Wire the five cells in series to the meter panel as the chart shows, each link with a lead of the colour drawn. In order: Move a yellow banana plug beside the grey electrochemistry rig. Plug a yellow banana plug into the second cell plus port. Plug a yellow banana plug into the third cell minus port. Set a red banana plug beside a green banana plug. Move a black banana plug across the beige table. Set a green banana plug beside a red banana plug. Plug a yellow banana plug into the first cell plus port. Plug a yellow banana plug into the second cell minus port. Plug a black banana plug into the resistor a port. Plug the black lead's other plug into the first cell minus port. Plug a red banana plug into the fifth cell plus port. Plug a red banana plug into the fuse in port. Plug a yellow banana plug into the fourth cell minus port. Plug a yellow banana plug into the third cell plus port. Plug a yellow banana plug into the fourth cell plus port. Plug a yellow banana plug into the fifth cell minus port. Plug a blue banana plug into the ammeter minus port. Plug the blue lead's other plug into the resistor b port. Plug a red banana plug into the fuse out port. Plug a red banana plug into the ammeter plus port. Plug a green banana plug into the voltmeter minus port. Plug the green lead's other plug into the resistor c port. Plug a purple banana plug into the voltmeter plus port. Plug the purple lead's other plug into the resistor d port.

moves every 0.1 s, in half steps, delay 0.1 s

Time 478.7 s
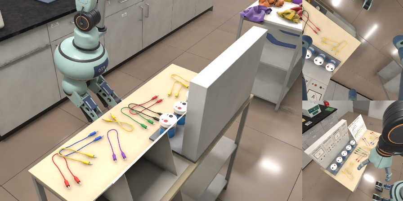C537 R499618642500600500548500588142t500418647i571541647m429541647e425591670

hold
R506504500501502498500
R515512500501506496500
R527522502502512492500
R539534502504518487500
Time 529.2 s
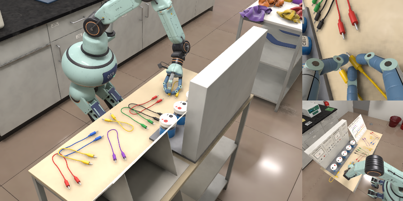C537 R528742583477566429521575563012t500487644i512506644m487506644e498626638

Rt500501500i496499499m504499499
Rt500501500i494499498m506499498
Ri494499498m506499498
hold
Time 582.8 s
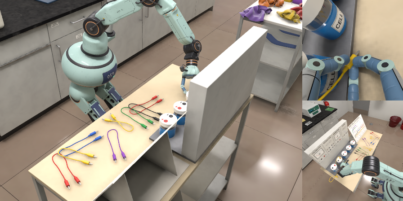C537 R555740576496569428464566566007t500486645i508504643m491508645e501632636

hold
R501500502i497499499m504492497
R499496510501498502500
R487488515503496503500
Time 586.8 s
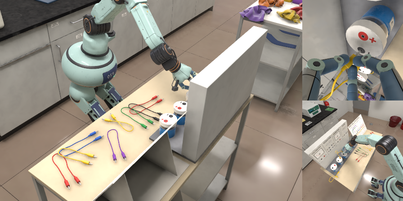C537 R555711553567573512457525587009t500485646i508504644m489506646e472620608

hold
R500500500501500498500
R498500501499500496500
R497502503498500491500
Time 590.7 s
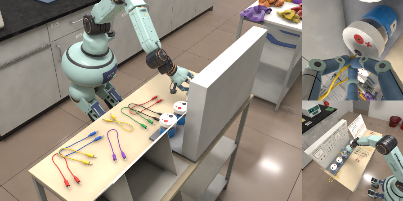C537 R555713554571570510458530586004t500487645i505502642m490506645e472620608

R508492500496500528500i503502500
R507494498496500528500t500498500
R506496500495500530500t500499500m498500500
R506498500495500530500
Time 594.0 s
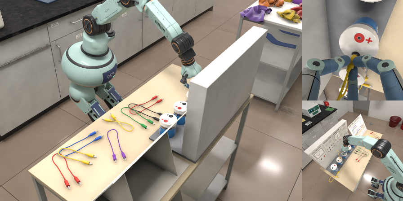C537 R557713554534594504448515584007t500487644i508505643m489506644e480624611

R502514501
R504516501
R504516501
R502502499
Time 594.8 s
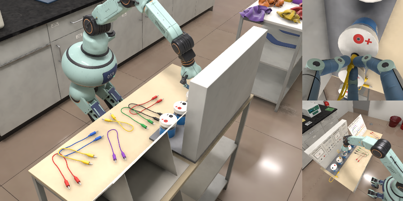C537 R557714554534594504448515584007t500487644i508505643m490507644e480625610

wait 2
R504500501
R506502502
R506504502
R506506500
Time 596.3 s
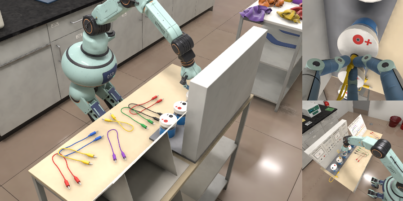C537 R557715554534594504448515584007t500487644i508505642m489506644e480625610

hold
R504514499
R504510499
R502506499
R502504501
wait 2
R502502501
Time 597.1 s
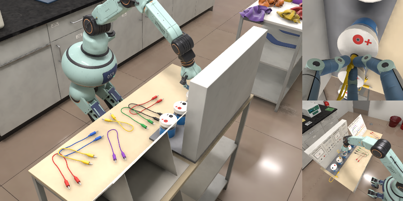C537 R557715554534594504448515584007t500487644i508505643m489506644e480625610

R502500501
R502498501
R502496501
hold
R501494498
hold
R502494501
R502492501
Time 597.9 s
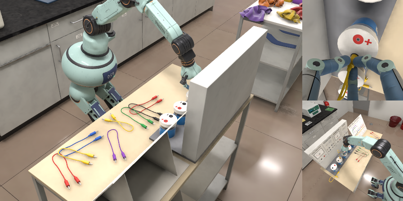C537 R557715554533594504448515584007t500487644i508505643m489507644e480625610

hold
hold
R500492500
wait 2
Rt500508496i491495494m510491493
Rt500500499i499500500m501500500
Rt500498500i502501500m498501500
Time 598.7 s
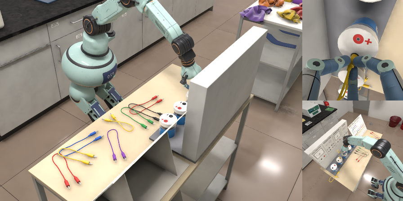C537 R557714554533594504448515584008t500487644i508505643m489507644e480625611

hold
hold
hold
R500502500t500501500
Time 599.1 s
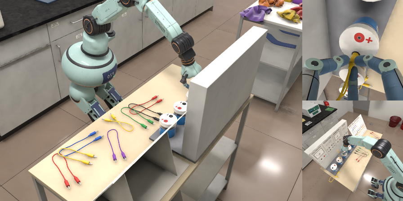C537 R557714554534594504448515584012t500485644i510507644m487508644e480624611

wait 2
R500498500i499499500
R500494500
R498488499
R496482499i499499499
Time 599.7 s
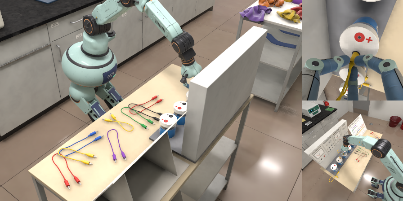C537 R557712554534594504448515584011t500486644i510506644m487508644e479624611

R496474501
R496470501t500497501i505503501m498501501
R487470500500502500500t500495502i507504503m496502502
R477476499t500495502i507504503
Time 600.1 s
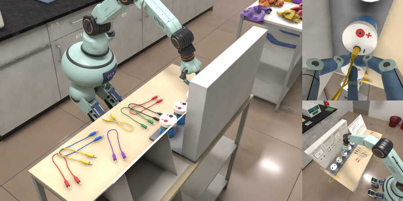C537 R555706554534594504449515585016t500484645i513508644m486509645e477621612

R466482500500494500500t500496501
R460486500498484499500t500498501i503501501m498501501
R462492501496474499500
R467496505497466497500
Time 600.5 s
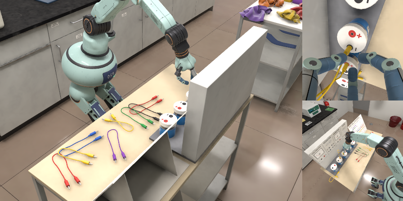C537 R547703554534594506440517578024t500480647i517510646m483510646e473617614

R468500509497462497500
R466500508495462494500
R465500510495464494500
R466502508495464494500
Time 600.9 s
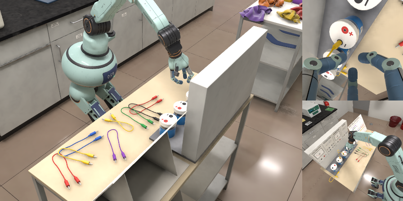C537 R540703556535593512422522558024t500480647i517510646m483510647e470614614

R465502510496464493500
R465502510497464491500
R467504511497464491500
R467506511497466489500
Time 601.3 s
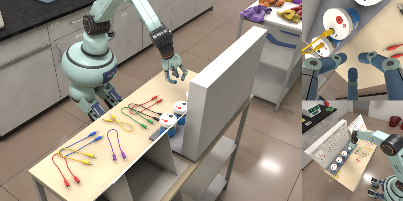C537 R533704559537591519411529535024t500480647i517510646m483510647e466612614

R467508513495466488500
R466510515495466488500
R469514513498466487500
R467518511498466487500
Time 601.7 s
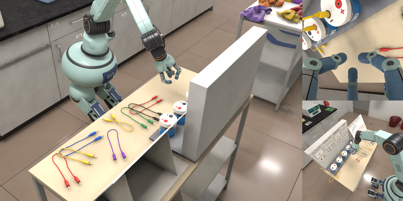C537 R526706562540588526408538510024t500480647i517510646m483510647e463611613

R467520511498468487500
R470522516496468484500
R471524512497470482500
R472526510497470482500
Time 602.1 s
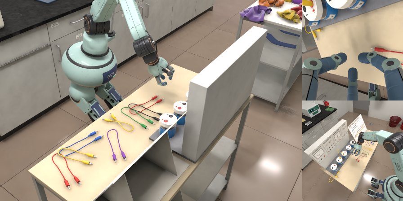C537 R519710565543584534414549488024t500480647i517510646m483510647e461612611

R474528509497470482500
R476530511498470480500
R476530511496472480500
R478532510494474477500
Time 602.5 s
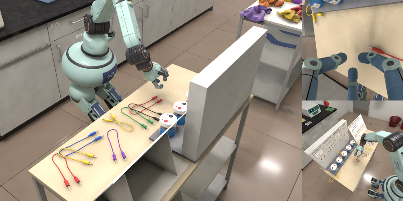C537 R514716568546578541427560468024t500480647i517510646m483510647e460615606

R480532511494474477500
R479530513494474477500
R481526513493476475500
R482528511493478475500
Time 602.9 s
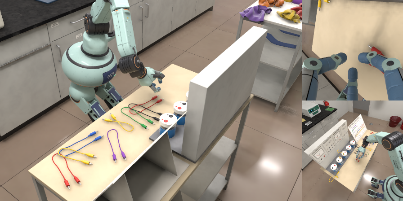C537 R510723570552572547446570453024t500480647i517510646m483510647e459618602

R484546510500486485500
R489564509507492496500
R494558505510498501500
R499538498508500502500
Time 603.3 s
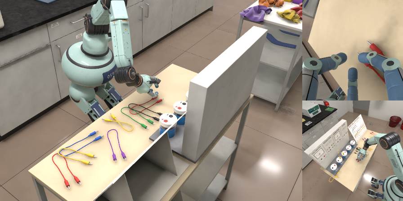C537 R508734572553567553454574452024t500480647i517510646m483510647e460626594

R499518498
R498506499
hold
R500500500
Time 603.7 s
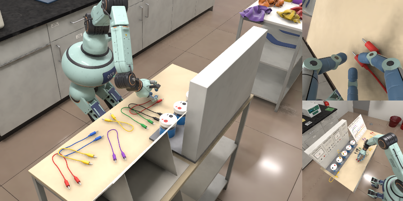C537 R507736572552566554454575453024t500480647i517510646m483510647e461628593

hold
R504506501
R506512502
R504514501498500499500
R500512500
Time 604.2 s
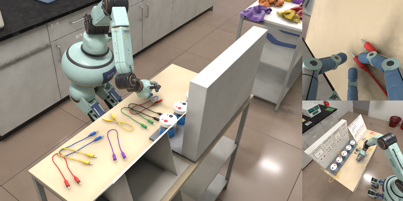C537 R508738572552567553454575452024t500480647i517510646m483510647e461629592

R500510500
R501510498
R501510498
R500508500i501501501
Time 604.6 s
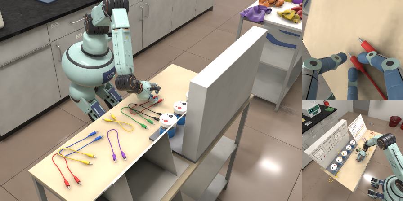C537 R508740572552567553454574452023t500480647i517508646m483510647e462631591

R501508502i501502501
R501508502i502503501
R501508502i502504501
R502508501i502505501
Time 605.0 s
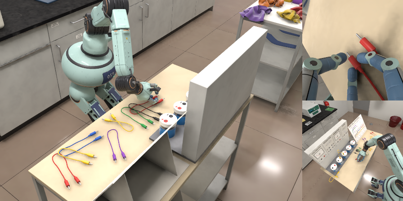C537 R508741572552567553454574452023t500480647i517509646m483508646e462631591

Ri502503501m499502501
R502506501i502504502m499503501
Rm499504501
Ri503505502m499505501
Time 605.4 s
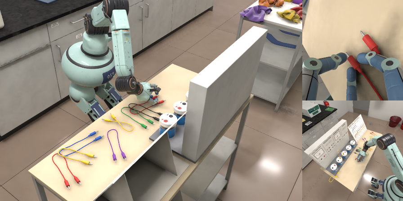C537 R508741572552567553454574452022t500480647i516508646m483507646e462631591

Ri503506502
R501506502m499506502
Ri504507503m499507502
hold
Ri504508503m498508502
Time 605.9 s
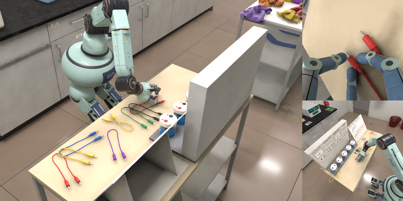C537 R508741572553567553454574452022t500480647i516508646m483507646e462631591

Rt500501500i501503501m501504501
Rt500505498i496499498m505500498
Rt500508497i491496496m509497496
Rt500508497m510497496
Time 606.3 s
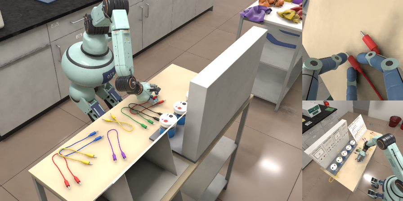C537 R508742572552567553454574452018t500482646i515507645m485507645e462632591

hold
Ri494499498
Rt500499500i496500499m503500499
Rt500499500i494499498m505499498
Rt500501500
Rt500501500
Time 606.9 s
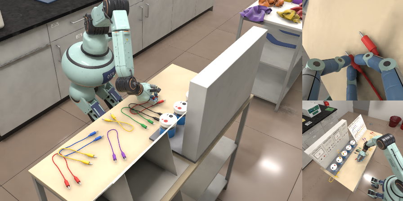C537 R508742572552567553454574452009t500489644i512505644m488505644e462632591

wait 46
Rt500498501i497500499m503501499
R499502502t500499500i495499498m505499498
Rt500500499i494499498m506499498
Rt500501499
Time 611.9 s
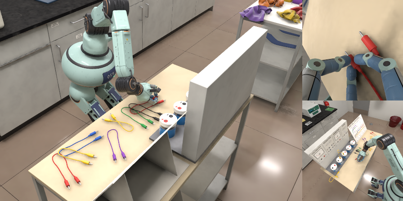C537 R508742572552567553454574452009t500489643i512504644m488504644e462632591

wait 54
R500492500
R501482498498500499500
R500500500500500500500
hold
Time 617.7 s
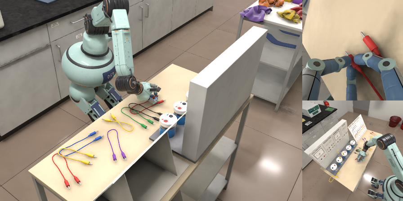C537 R508740572553567552454574451009t500489643i512504644m488504644e462631591

hold
R500500500
hold
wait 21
R501492498498500499500
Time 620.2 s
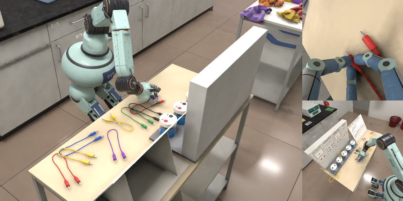C537 R508742572552567553454574452009t500489643i512504644m488504644e462631591

R501484496498502499500
R497470495496504499500
R494460494498508499500
R492458493504516501500
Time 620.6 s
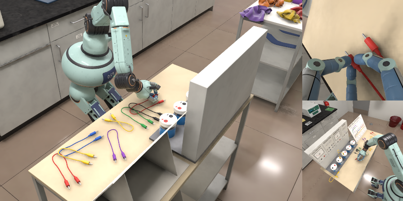C537 R507736571554568550452574452009t500489643i512504644m488504644e460627594

R493464489511522503500
R493470489515524505500
R495476490517526505500
R493478489517526505500
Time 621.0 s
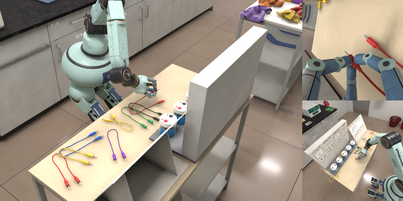C537 R506729569561565546443576469009t500489643i512504644m488504644e457623596

R491478489518526503500
R490478486518524503500
R490476484518524503500
R490476484518524503500
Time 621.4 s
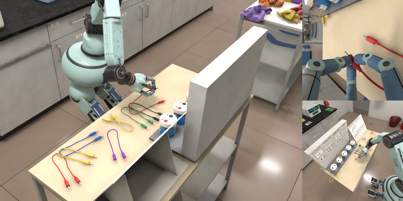C537 R504724566567561542437577491009t500489643i512504644m488504644e454621596

R490478486518524503500
R490476484518524501500
R491474483518524501500
R489476480518524501500
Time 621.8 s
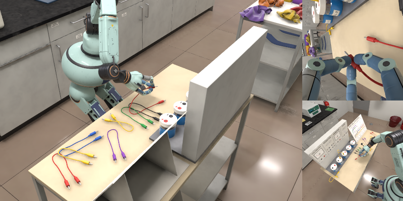C537 R502718562574556537436576513009t500489643i512504644m488504644e451619597

R489478480518524501500
R491478483518524501500
R491476483521524500500
R491476481521522500500
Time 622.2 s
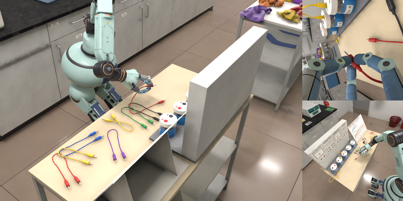C537 R500713558580552531440572535009t500489643i512504644m488504644e448617598

R489476480521522500500
R491474483521522498500
R495472484521522498500
R495472484521522498500
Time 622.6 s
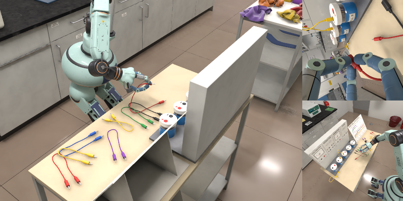C537 R499707554585547526447565555009t500489643i512504644m488504644e446616598

R493474483522522496500
R494474486522520496500
R496474486524520497500
R495474484525518495500
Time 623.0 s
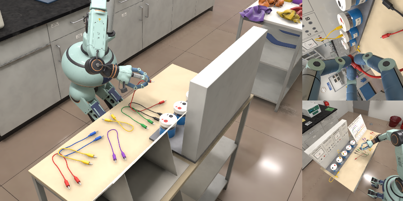C537 R497702550589541520459554573009t500489643i512504645m488505644e444614599

R495474482523518494500
R496474480523518494500
R498472480525518495500
R498470480525518493500
